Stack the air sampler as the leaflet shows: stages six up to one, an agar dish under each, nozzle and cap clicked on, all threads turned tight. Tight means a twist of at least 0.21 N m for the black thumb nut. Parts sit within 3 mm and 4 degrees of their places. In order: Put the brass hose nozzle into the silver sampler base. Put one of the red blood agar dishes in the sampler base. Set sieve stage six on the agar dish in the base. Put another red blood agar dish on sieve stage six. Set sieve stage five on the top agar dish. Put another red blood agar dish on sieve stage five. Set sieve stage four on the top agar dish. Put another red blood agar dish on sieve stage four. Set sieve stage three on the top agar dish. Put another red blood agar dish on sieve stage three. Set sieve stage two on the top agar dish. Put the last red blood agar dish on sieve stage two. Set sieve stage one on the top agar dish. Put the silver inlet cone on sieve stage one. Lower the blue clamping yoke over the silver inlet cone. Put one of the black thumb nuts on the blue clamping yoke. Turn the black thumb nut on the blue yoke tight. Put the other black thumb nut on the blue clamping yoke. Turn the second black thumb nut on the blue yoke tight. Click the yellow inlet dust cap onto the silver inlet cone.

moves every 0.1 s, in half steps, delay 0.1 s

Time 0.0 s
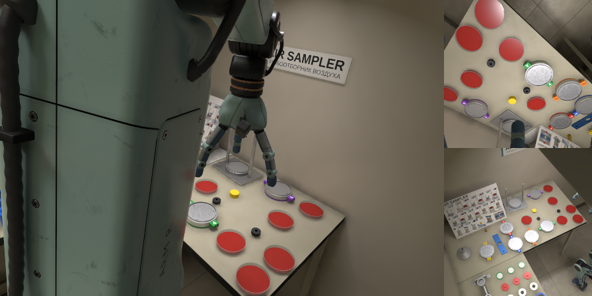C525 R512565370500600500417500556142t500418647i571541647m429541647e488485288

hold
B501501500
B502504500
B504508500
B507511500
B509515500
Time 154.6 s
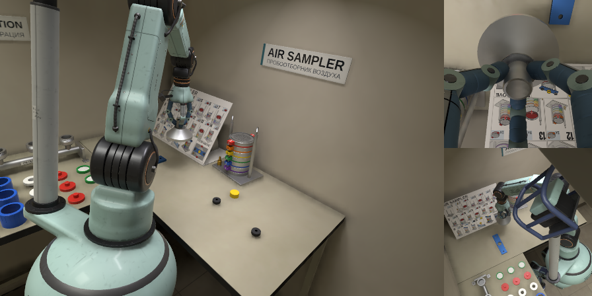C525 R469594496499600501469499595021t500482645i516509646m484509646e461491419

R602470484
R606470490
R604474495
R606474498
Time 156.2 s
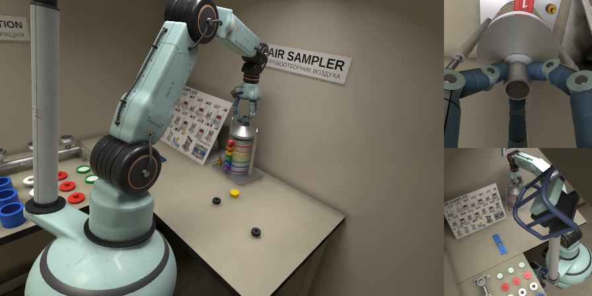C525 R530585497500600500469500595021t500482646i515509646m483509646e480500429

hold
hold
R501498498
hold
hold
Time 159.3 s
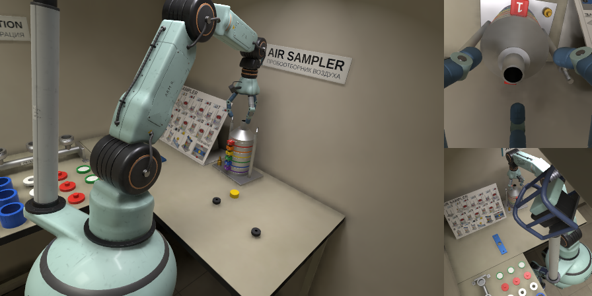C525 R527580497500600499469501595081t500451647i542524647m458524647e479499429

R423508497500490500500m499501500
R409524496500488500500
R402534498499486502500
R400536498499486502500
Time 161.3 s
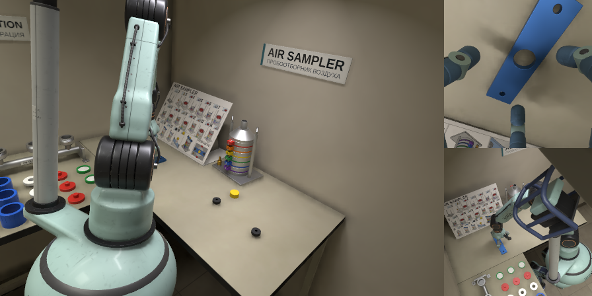C525 R435629495501600499429501570084t500450647i543525646m457525646e451501440

R486510498
R496504499
hold
hold
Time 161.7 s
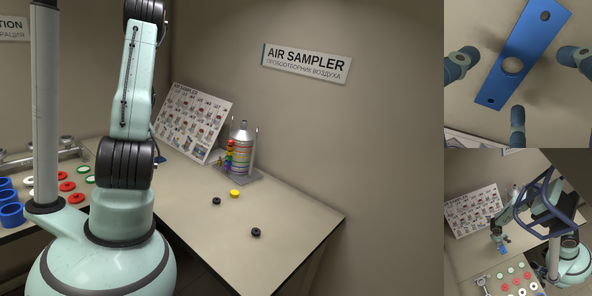C525 R431633495500600500427500569084t500450647i543525646m457525646e448503442

R503510505t500495500i504502500m496502500
R507522511
R507530513m497502500
R505532510
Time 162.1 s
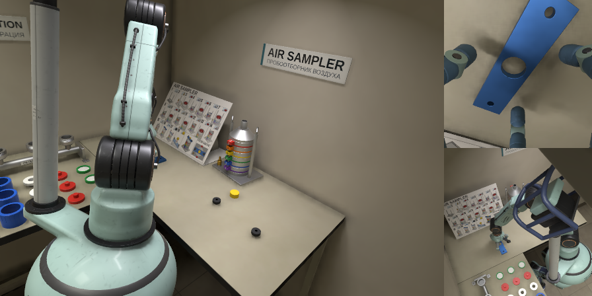C525 R432636496500600500427500569091t500446647i546526647m454526646e449504444

R503530505
R502524501
R500514500499500502500
hold
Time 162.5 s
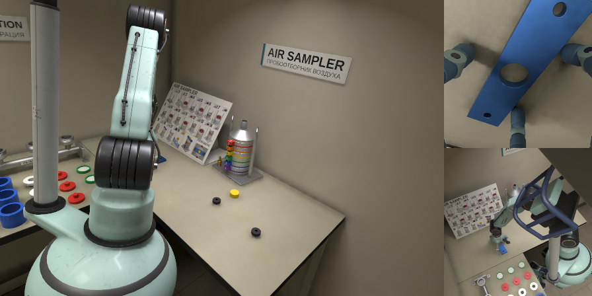C525 R433641497500600500427500569092t500446647i547527646m453527646e448508448

Rt500512500i489494501m511494501
hold
Rt500512500i489494500m511494500
Rt500512500i490494500m510494500
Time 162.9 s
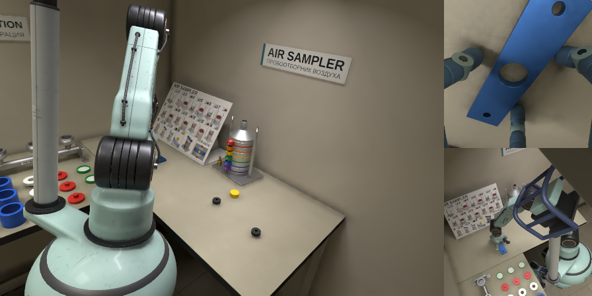C525 R432641497499600500427499569077t500456647i541523647m459524647e448508448

Rt500512500i489494500m511494500
Rt500513500i489494500m510494500
Rt500501500i499500500m511494500
Rt500504499i498497499m502498499
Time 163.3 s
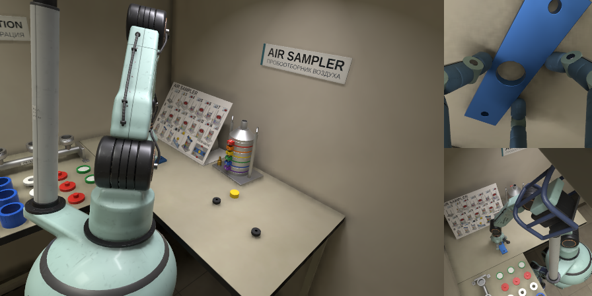C525 R433641497500600500427500569059t500463648i532520647m468520647e448508448

Rt500508497i494494497m505495497
Ri493493497
Rt500510498i493493498m506494498
Rm504494499
Ri496494499
hold
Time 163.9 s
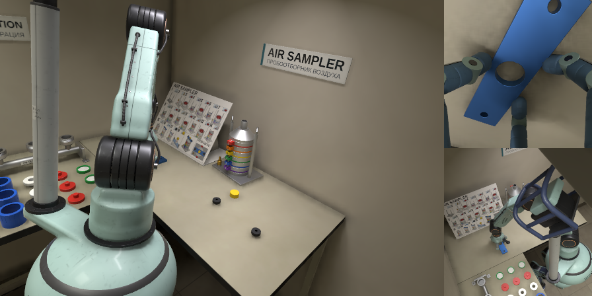C525 R433641497500600499427500569055t500463647i529518646m470519646e448508448

hold
R500502500t500510498i497493499m502493499
R500500500
R498498499
R498496499
R500494500
Ri498493498m502494499
R500494500
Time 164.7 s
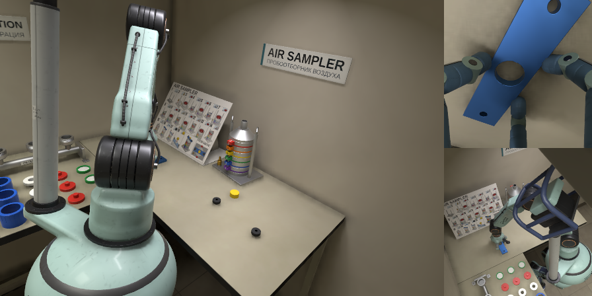C525 R432641497500600500427500569055t500463647i529518646m470518646e448508448

R500494500
R500494500
R500494500
R500494500
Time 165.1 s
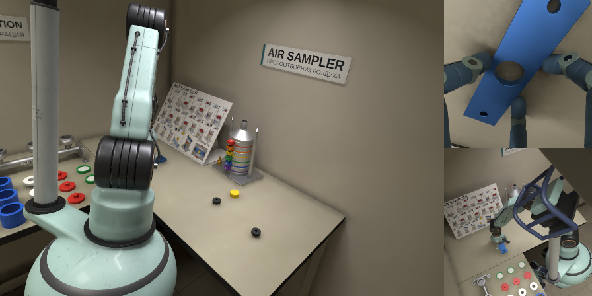C525 R432640497499600500427500569055t500463647i529518646m470518646e448507447

R500494500
R500494500
R500494500
hold
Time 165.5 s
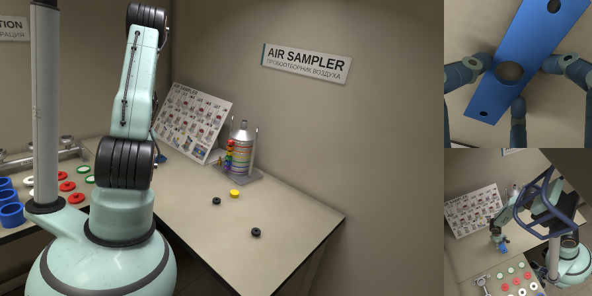C525 R432639497499600500427500569055t500463647i529518646m470518646e449507447

hold
hold
R501486498
R504470499500502500500
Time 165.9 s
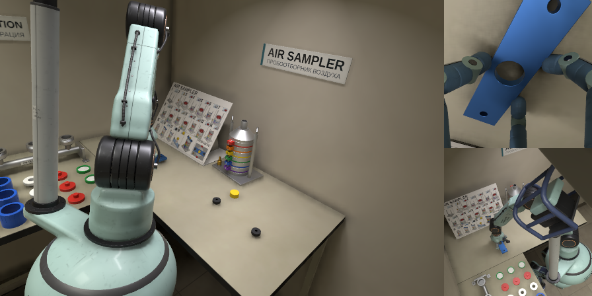C525 R432638497499600500427500569055t500463647i529518646m470518646e449507446

R514452502500508500500i494495498m506496498
R527442507500516500500
R542436507500524500500
R552434508500532500500
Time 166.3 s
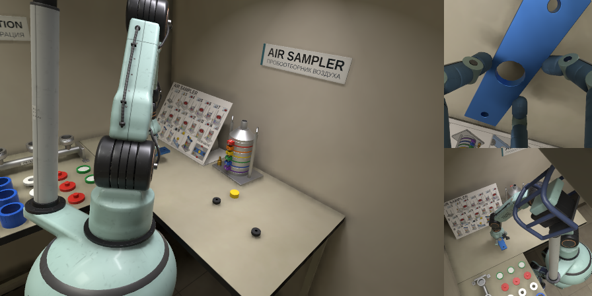C525 R437628498499600500433500575054t500463647i528519646m472519646e451502441

R560430511498536499500m504494499
R562430511498538499500
R563430512501538498500
R562430511501538498500i496493499m503493499
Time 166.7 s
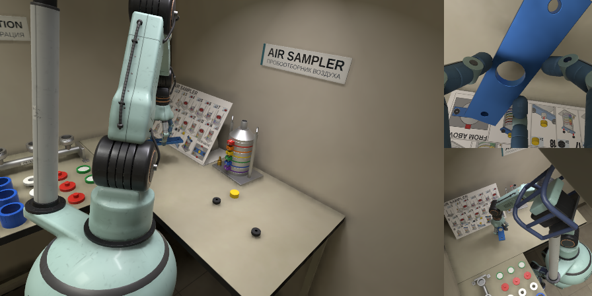C525 R450613500499600500457500590053t500463647i528519645m472519646e456497433

R562428509498538499500
R562430511498538499500
R563428512500538500500
R563430512500536500500
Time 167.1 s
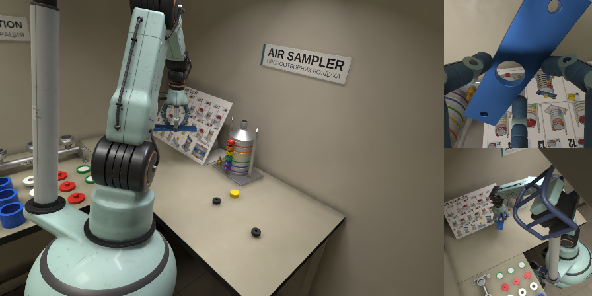C525 R463597502499600500484500599053t500463647i527519646m472519646e460494426

R566436510501538498500
R568446511501538498500
R567456513500536500500
R569464514498534499500
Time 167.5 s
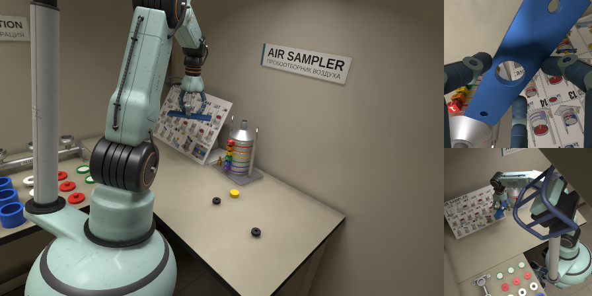C525 R478584505499600500513500599053t500463647i527519646m472519646e463493423

R571474514498532499500
R569484514501530498500i498493499m502493499
R572490512501530498500
R574494511500532500500
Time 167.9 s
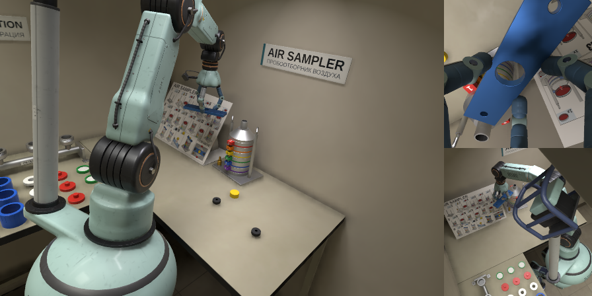C525 R493579508499600500536500593053t500463647i528519646m472518646e467495427

R575498513500532500500
R575500513501530498500
R575502515501530498500
R574502513500530500500
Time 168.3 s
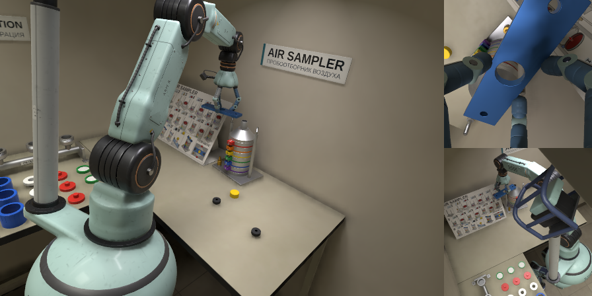C525 R510579510499600500557500582053t500463647i528518646m472518646e473499432

R572502512500530500500
R565500512501526498500
R549500509501520498500
R534500506501514498500
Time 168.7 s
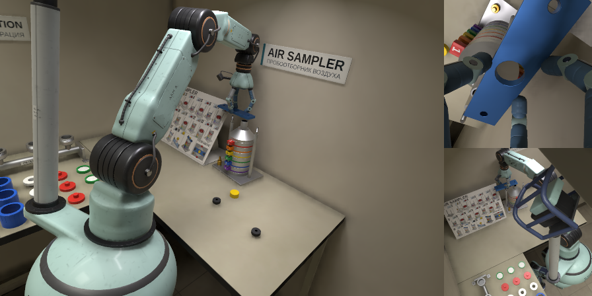C525 R525579513499600500573500568053t500463647i528518646m471518646e480506438

R516500503
Rm500493499
hold
hold
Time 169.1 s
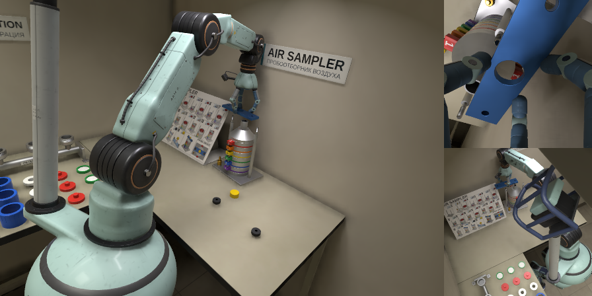C525 R528579514500600501576500565053t500462647i528517646m472518646e483508439

hold
R504500489498502499500
R508500475
R513500464498504499500
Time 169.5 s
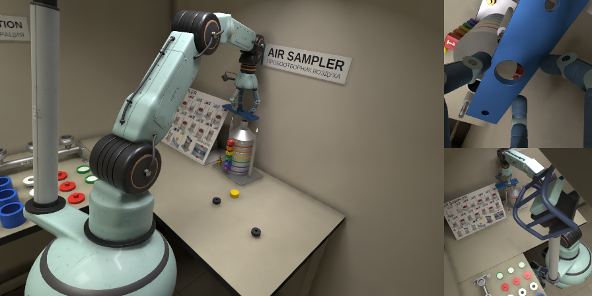C525 R528579513500600500576500565053t500462647i528517646m472518646e483507439

R515502459496504499500
R514502456496504499500
R513502458496504499500
R510504470
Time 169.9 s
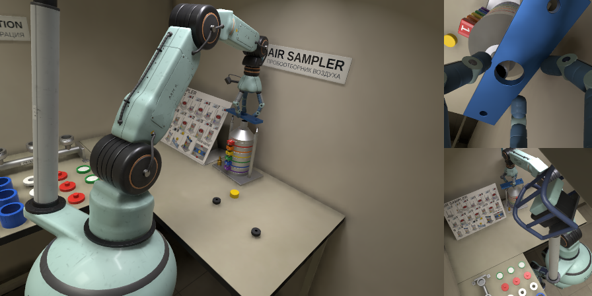C525 R531580503501600498578501563054t500462647i528518646m471518646e482504434

R506508481
R503510490
R501510498
R500512500
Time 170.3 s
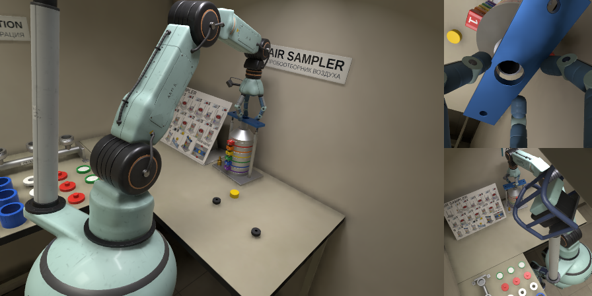C525 R533582499501600497578501562054t500462647i528518646m471518646e482502432

R499512502
Ri495495498m505497498
hold
hold
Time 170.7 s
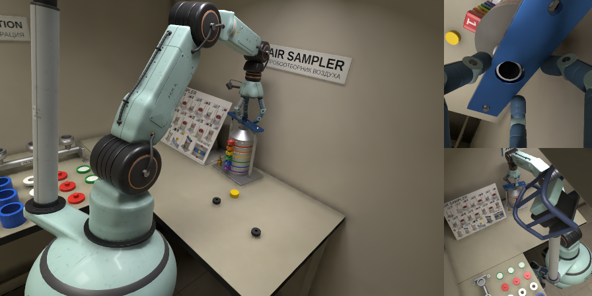C525 R533584499501600497578501562053t500463647i527518646m472517646e482503432

R500500500
R500502500m502496499
R498504499500498500500
R499508497501496498500
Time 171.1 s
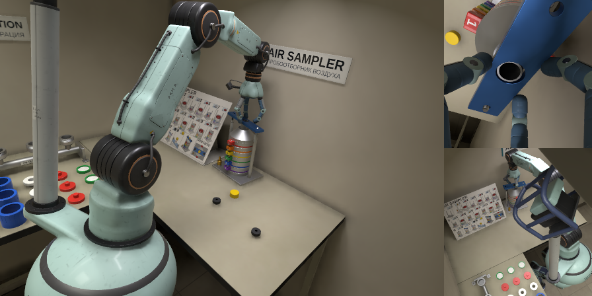C525 R533584499501600497578501563051t500464647i526519646m474518645e482503432

R499512497
R498518499498498499500
R499520502
R499524502
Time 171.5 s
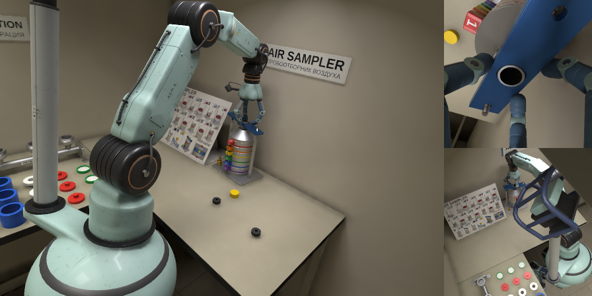C525 R532586499502600497577501564049t500465647i525520645m474515644e482502432

R499526502i499492499m502500500
R501528503i498493499m501499501
hold
hold
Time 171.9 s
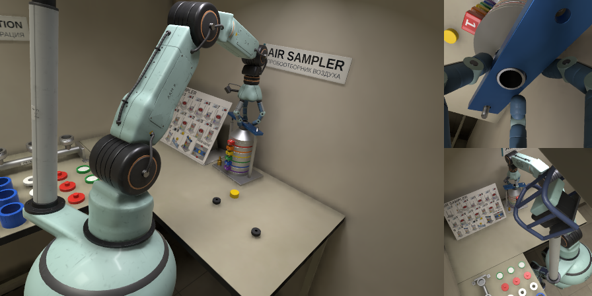C525 R532587499503600496577500564049t500464647i525519645m474515642e482503433

hold
R499516502
R499508502
R499502502
R500500500t500507498i499495499
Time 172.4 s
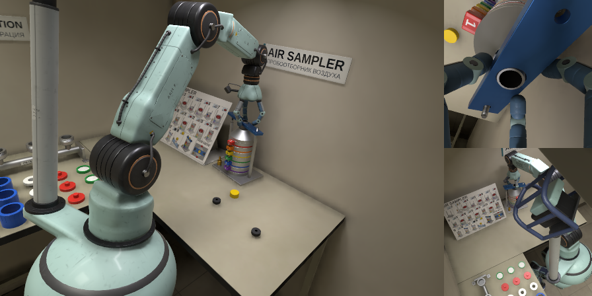C525 R532587499503600496577500564049t500464647i525519645m474515643e482503433

Rt500502500i499498500m501500500
Rt500499500i501500500m499501499
Rt500497500i503501500m497502500
R499500502502500501500t500495500i505502500m495503500
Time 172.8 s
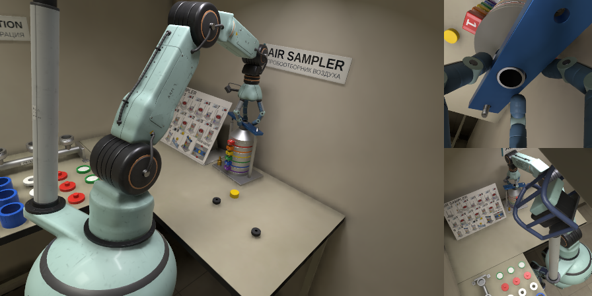C525 R532587499502600496577501564050t500463647i525520646m474515643e482503432

Rt500491499i513504500m488507502
R500500500t500494500i512503501m488507503
Ri508501501m492505503
hold
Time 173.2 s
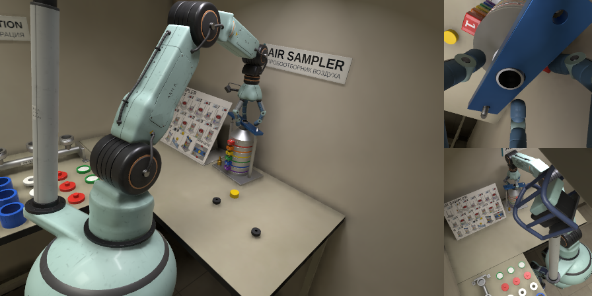C525 R532587499502600497577500564069t500455647i535523646m465520645e482502432

Ri501499500
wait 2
R503502499501500504500
R505502497502500507500
R506502495503500509500
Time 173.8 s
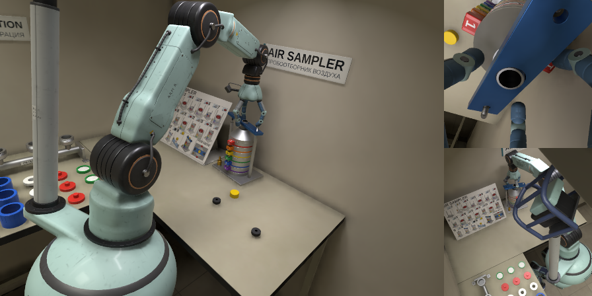C525 R532587499502600497577501564074t500455647i538523647m461523646e482503432

R506500495505500510500
R506500495505500510500
R506502495503500511500
R506502495503500511500
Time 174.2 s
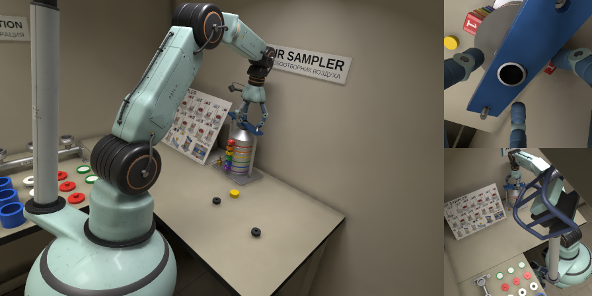C525 R533587498495600500577504564074t500455647i538523647m461523646e484503432

R506502495505500512500
R506502495505500512500
R506504495503500509500
R504502495503500509500
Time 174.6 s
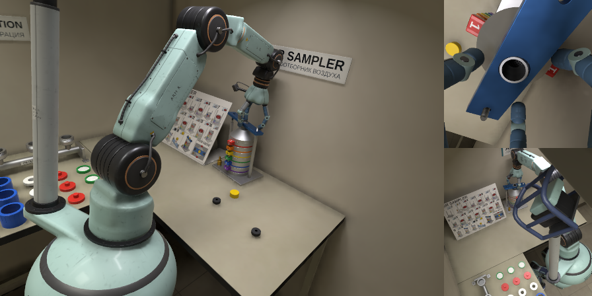C525 R534587497485599503576509564074t500455647i539523647m461523646e487505432

R504502495504500508500
R503502499503500505500
hold
R500500500
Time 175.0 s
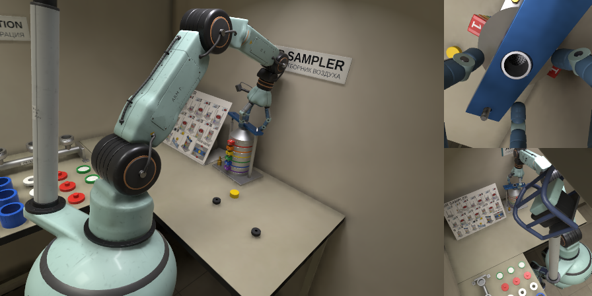C525 R535588496480598506575512565074t500455647i538523647m461523646e489506432

Rt500506499i495497500m505497500
Rt500512499i490494500m510494500
Rt500512500i490494500m510494500
Rt500512500i490494500m510494500
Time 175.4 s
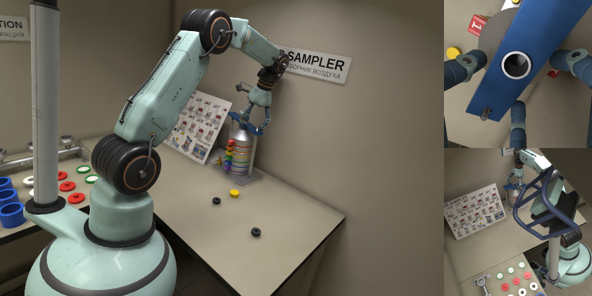C525 R535588496479598506575512565065t500460646i535521647m465521646e489506432

Rt500503499i497497499m502498499
Rt500509497i492493497m508493497
Rt500515494i485488493m514489493
Rt500516495m515488494
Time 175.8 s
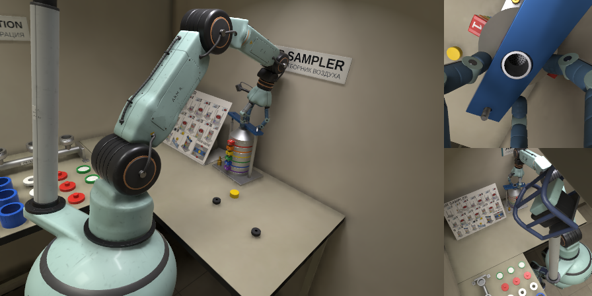C525 R535588496479598506575512565055t500462647i529519647m471519646e489506432

Rt500520494i486487494m514487494
Ri491487496m509487496
Rt500519495i493487496m506487497
Ri494486496m506486497
hold
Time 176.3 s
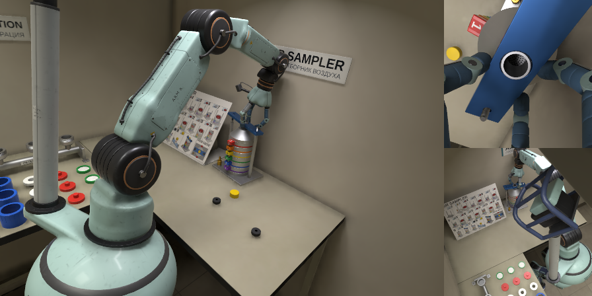C525 R535588496479598506575512565046t500463647i522517645m478517645e489506432

Rt500519494i495485496m505485496
R498498499499500497500
R498496499497500495500
R498496499498500493500i496485496m504485496
R498494499498500493500
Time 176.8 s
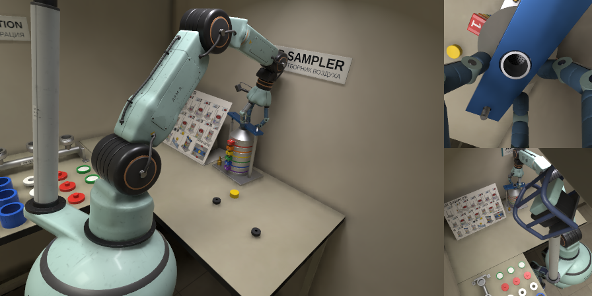C525 R535588496482598504576511565046t500462647i522516645m478517645e489506432

R497494501498500493500i497485496m503484496
R497494501499500491500
R497494501499500491500i498485497m502484496
R498496499497500491500
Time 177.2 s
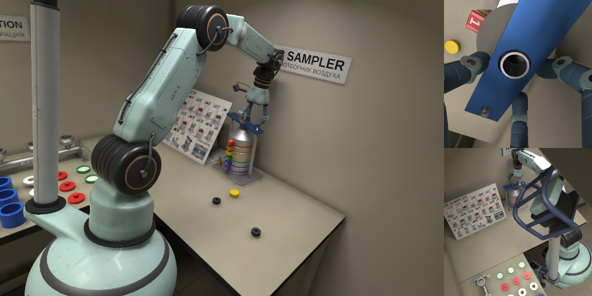C525 R535587496488599503576507565046t500461647i523515645m477515645e487504431

R498498499497500491500
R498498499499500491500
R497498501499500491500
R497498501497500491500
